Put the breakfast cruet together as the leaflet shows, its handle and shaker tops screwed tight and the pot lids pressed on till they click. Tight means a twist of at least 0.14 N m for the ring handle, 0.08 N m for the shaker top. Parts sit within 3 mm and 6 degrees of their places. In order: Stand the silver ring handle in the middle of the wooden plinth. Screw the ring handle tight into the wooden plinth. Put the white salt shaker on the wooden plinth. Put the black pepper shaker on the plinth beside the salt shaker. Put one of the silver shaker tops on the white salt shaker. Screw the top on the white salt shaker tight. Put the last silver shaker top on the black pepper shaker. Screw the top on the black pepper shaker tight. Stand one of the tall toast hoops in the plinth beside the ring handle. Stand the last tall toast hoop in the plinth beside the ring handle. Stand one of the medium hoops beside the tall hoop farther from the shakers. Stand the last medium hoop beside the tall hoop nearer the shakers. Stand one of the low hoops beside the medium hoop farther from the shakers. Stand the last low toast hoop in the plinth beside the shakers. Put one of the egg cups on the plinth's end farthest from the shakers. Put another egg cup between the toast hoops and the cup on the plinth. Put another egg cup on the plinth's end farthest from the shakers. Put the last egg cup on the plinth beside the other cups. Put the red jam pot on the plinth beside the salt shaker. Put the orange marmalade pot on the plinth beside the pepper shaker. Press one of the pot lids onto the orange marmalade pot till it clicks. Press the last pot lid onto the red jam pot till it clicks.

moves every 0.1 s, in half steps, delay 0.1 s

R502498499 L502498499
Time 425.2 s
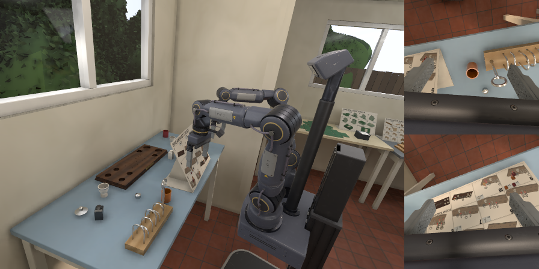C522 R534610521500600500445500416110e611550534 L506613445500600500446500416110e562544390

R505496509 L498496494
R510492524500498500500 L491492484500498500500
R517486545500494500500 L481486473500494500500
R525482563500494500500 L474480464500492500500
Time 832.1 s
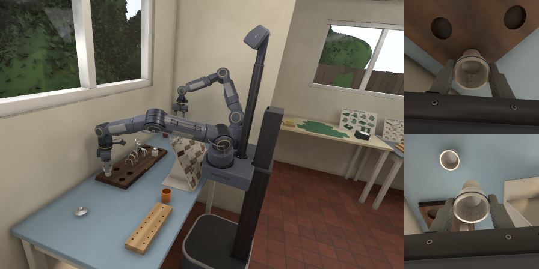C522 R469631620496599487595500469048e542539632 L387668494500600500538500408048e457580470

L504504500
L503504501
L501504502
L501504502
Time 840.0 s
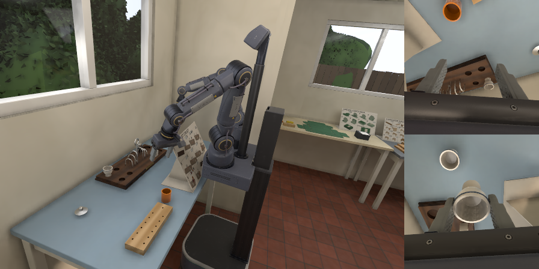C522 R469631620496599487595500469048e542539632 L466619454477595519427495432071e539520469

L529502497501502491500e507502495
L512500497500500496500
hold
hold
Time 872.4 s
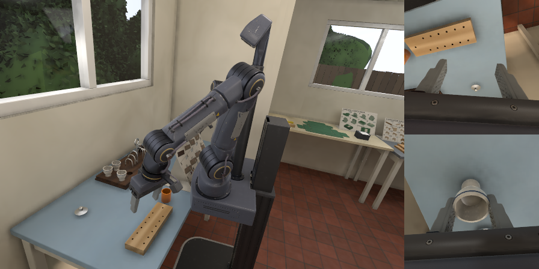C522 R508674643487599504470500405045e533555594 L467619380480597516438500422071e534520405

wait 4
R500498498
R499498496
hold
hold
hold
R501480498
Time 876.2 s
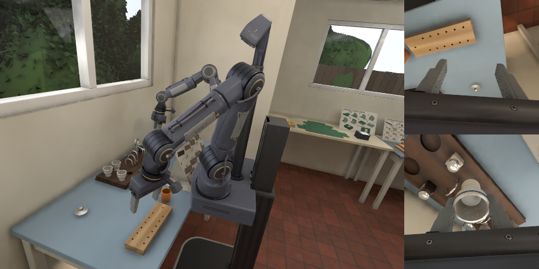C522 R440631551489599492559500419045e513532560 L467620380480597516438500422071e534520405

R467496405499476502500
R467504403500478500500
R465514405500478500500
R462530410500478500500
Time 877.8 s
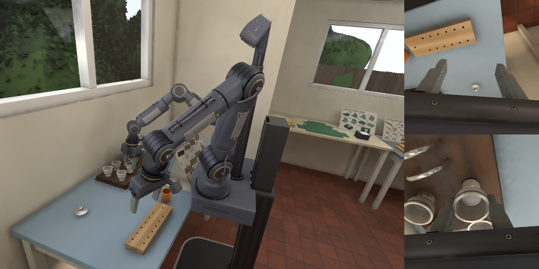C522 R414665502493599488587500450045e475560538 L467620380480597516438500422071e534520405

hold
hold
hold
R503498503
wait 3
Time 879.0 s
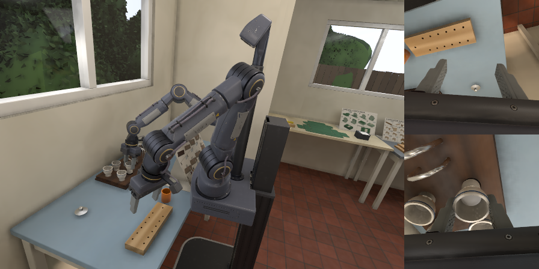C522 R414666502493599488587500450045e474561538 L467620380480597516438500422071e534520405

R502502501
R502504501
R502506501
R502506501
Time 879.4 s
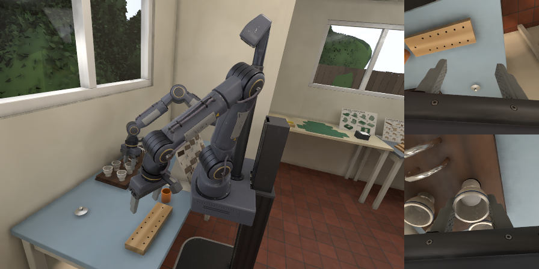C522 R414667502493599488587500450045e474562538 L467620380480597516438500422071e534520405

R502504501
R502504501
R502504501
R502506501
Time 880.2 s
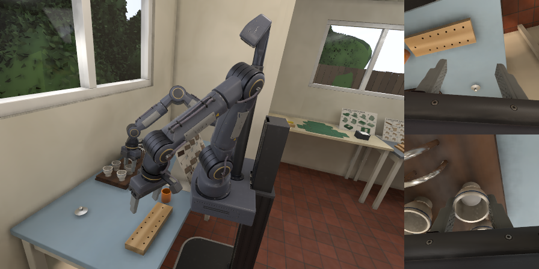C522 R414670502493599488587500450045e473563538 L467620380480597516438500422071e534520405

R502502501
R502504501
R502506501
R502498501
R502496501
hold
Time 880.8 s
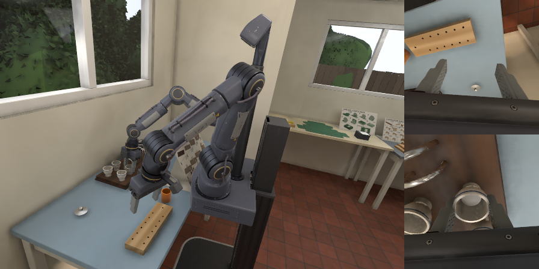C522 R414671502493599488587500450045e473564538 L467620379480597516438500422071e534520405

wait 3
R502498501500500500518
R502496501
hold
hold
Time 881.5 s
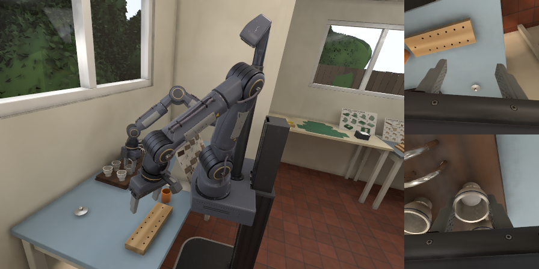C522 R414670502493599488587500450045e473563538 L467620379480597516438500422071e534520405

hold
hold
R502494500500500500495
R502476501
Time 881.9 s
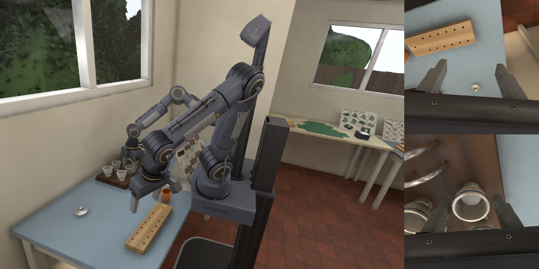C522 R414670502493599488587500450063e473563538 L467620380480597516438500422071e534520405

R505452503
R505430503
R506416507500500498514
R512410516500502498508
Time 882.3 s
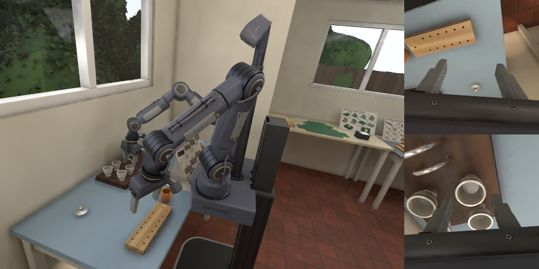C522 R414659503493599488587500450058e476558539 L467620380480597516438500422071e534520405

R519410526500506500511
R527420537500518500500
R529432546500532498514
R530440557500536498500
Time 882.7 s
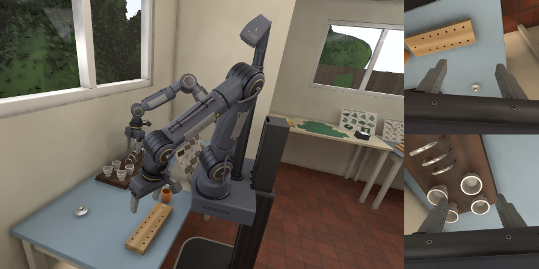C522 R419640509492599488581500442066e485546543 L467620380480597516438500422071e534520405

R528448565500536500507
R525456572500536500500
R522468575500536500500
R516478574500538500500
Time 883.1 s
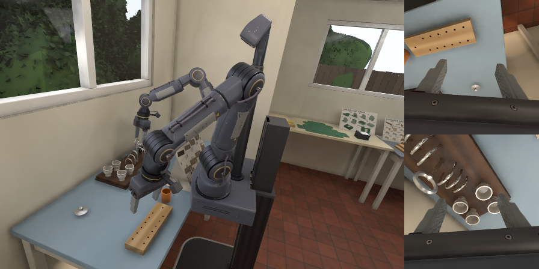C522 R424630524489599491562500422075e497537547 L467620380480597516438500422071e534520405

R511488571500536502500
R506494577500536502500
R502498578499534502500
R499502581499536502500
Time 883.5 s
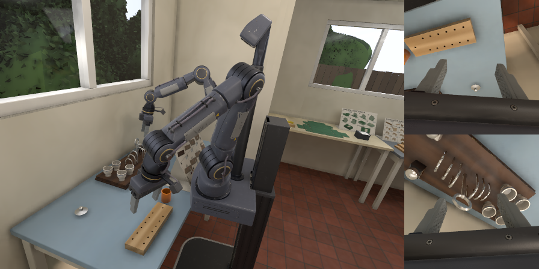C522 R426628540486599494538500407075e503534551 L467620380480597516438500422071e534520405

R497502581501536504500
R497500583501536504500
R497498581500536502500
R497498581500536502500
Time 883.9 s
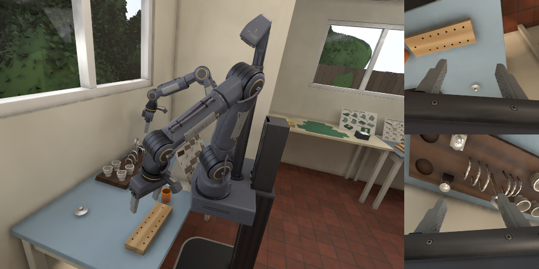C522 R425628558482598498511500401075e505535555 L467620380480597516438500422071e534520405

R498500579500536502500
R498502577501536504500
R499504574501534504500
R500504568499530502500
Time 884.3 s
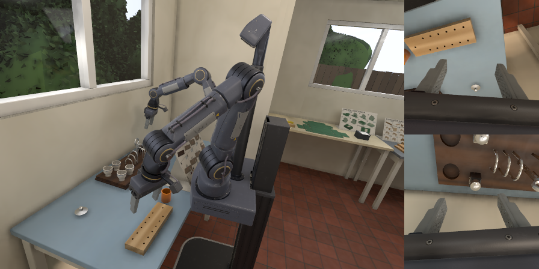C522 R424628575481598504484500401075e504536558 L467620380480597516438500422071e534520405

R501502555499524502500
R501502539500518502500
R503500520500512502500
R502498508
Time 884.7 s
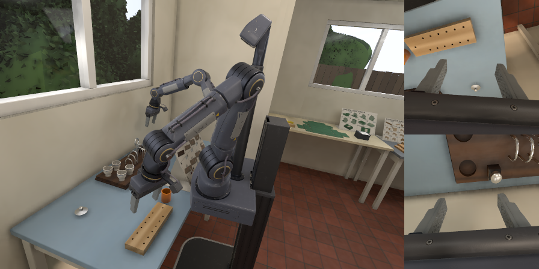C522 R423629586481598506467499405075e503539560 L467620380480597516438500422071e534520405

hold
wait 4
R501500498
hold
hold
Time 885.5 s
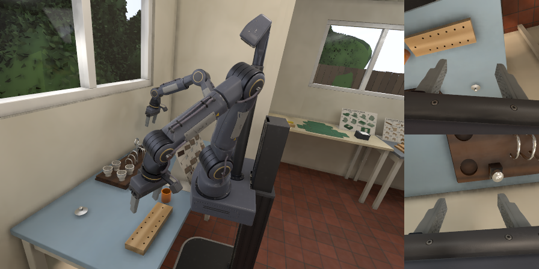C522 R423629586480598506466499406075e503539560 L467620380480597516438500422071e534520405

hold
B500495498
B500484493
B500469486
B500456480
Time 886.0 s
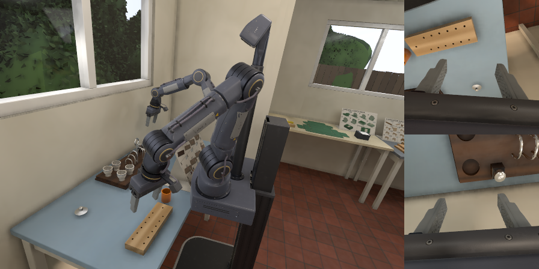C522 R425629589480598507465500406075e504539564 L466620382480597517437501422071e534520408

B501449477
B500444475
B500443474
B500445475
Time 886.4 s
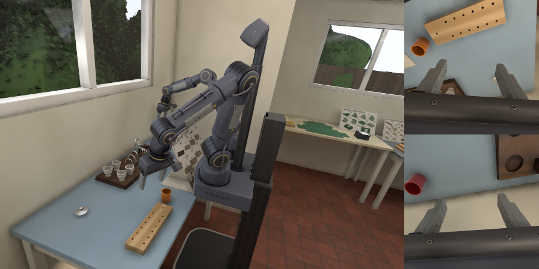C522 R438630620481598508459499409075e515539588 L466619411481597518432500427071e535520431

B500453478
B500461482
B500475489
R500496494 B500490495
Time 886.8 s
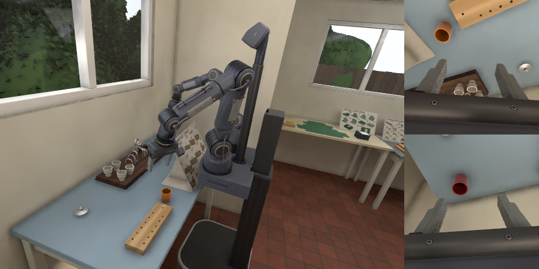C522 R454630648481598509453499412075e529539610 L467619437482597518427500431071e537520452

hold
hold
hold
hold
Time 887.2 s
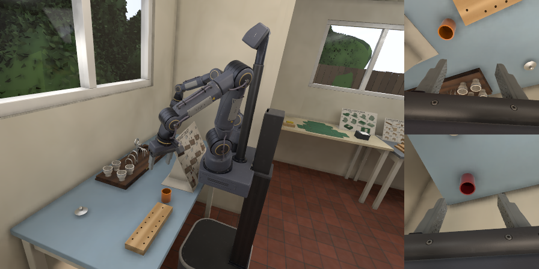C522 R455629650481598509452499412075e530539613 L467620439483597519427500432071e537520455

hold
hold
hold
R494506507 L507512508
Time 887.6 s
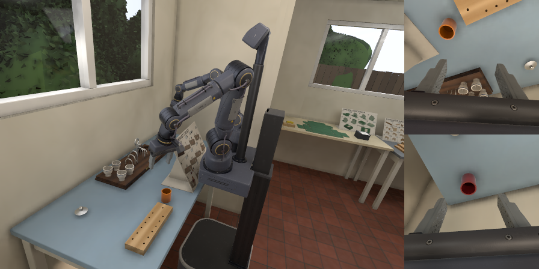C522 R456629650481598509452499412075e530539613 L467620440483597519427500432071e537520455

R485518517 L515528520500500500505
R477534522 L522548532
R469544525500498500500 L528562543500500500503
R465552530 L532572547
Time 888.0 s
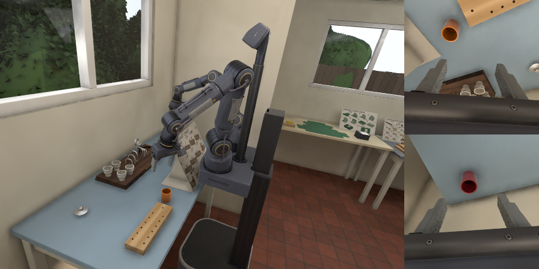C522 R452634653482598509452499412075e526543615 L470626444483597519427500432076e537520455

R463560532502498499500 L533580549
R468566528 L527586545501502502500
R474570521 L521590541
R486562512501500502500 L509580529
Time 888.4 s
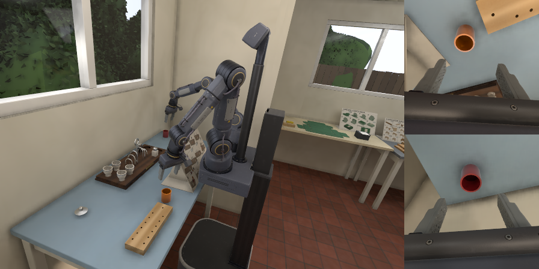C522 R445647660482598509454500411075e517556619 L476643455483597519426500433074e527520452

R491552506 L502566514
R498536501 L500550504
R501522497 L499534503500498500500
R504510498 L499516503
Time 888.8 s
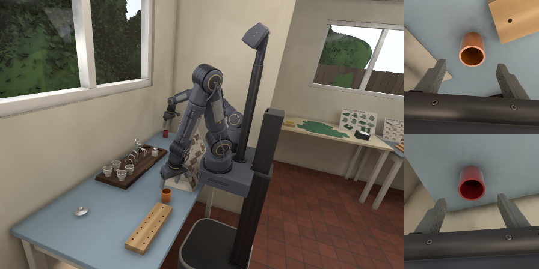C522 R442659662482598509454500411075e512564622 L476659459483597519426500433074e507526447

hold
hold
hold
hold
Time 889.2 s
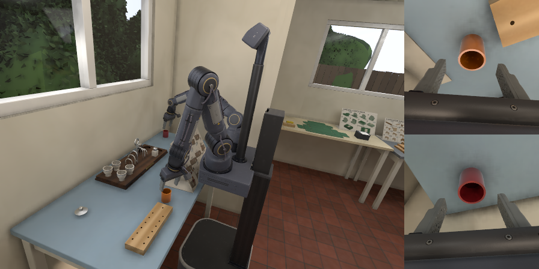C522 R442660662482598510454500411075e512565622 L476661459483597519427500432074e504528445

hold
L500502500
hold
L501502497
hold
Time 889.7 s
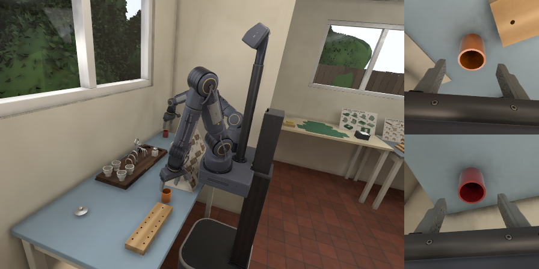C522 R442660662482598510454500411075e512565622 L476661459483597519426500432074e504528444

hold
hold
R495500504 L496500506500502500500
R490502506 L492500512
R490504506 L489498515
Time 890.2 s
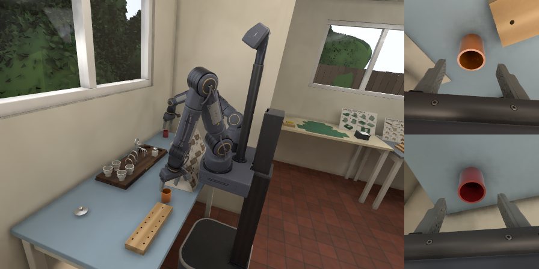C522 R441660662482598510454500411075e512565622 L475661460483597519426500433074e503528444

R491504504 L490498513
L495498509
R500500500
hold
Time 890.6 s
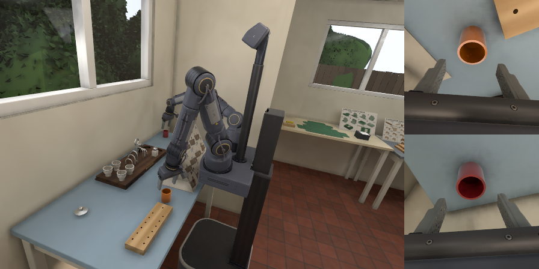C522 R439661663482598509454500411075e510568622 L473661462483597519426500433074e501528446

hold
L502500499
hold
R502508499e501512502 L502510499e499512498
R502524499e501528502 L502526499e499528498
R502540499e498542501 L502542499e497542497
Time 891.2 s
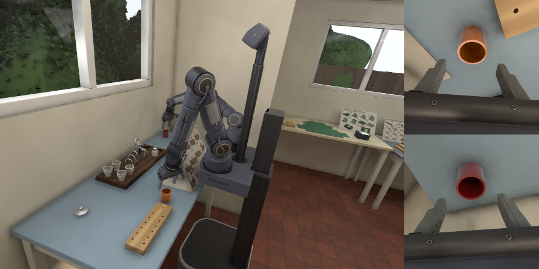C522 R439662663482598510454500411075e510569622 L473662462483597519426500433074e501529446

R500546500e497548499 L502548499e493548492
R502548499e498548501 L502548499e492550490
R503542501e500544500 L502542499e497544497
R502526499e502534499 L502528499e508532514
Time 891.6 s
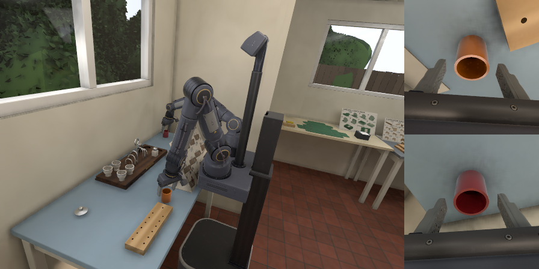C522 R439672663482598510454500411075e510579623 L473672462483597519426500433074e500539444

R502508499 L503512501
hold
hold
hold
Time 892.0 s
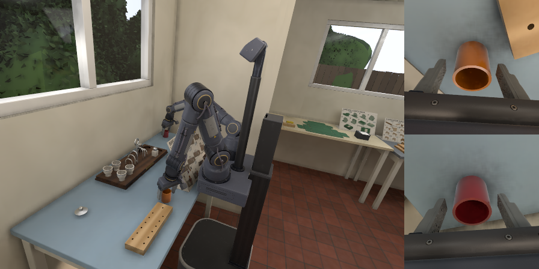C522 R439676663482598510454500411075e511583622 L473676463483597519426500433074e501543446

hold
R502500499500500500492 L502498499500500500492
hold
L502500499
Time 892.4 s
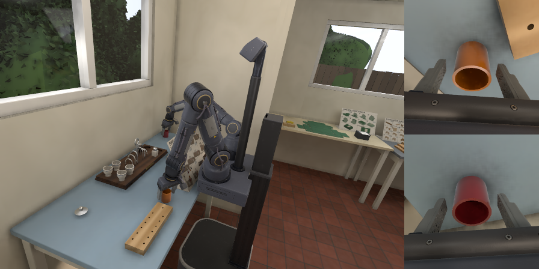C522 R439676663482598510454500411075e510583622 L473676463483597519426500433074e501543446

hold
R502498499501500502492
L502500499500500500492
R502498499500500500492
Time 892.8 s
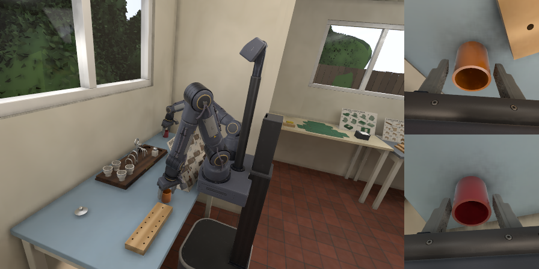C522 R439676663481598510454500411059e511583622 L473676462483597519426500433066e501543446

L502500499500500500492
R502498499500500500492
L502498499501500502492
hold
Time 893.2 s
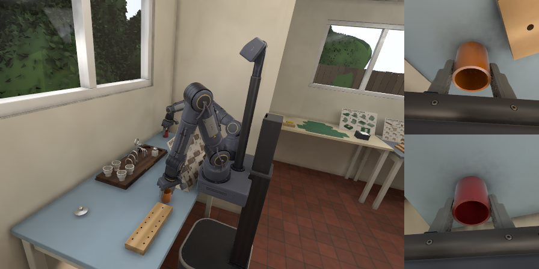C522 R439676663482598510454500411048e510583622 L473676462483597519426500433050e501543446

L502500499500500500500
R502498499500500500492
hold
hold
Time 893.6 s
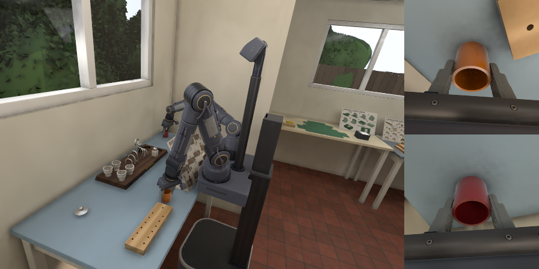C522 R439676663482598510454500411048e511583622 L473676462483597519426500433050e501543445

hold
hold
R503496501 L502496499
hold
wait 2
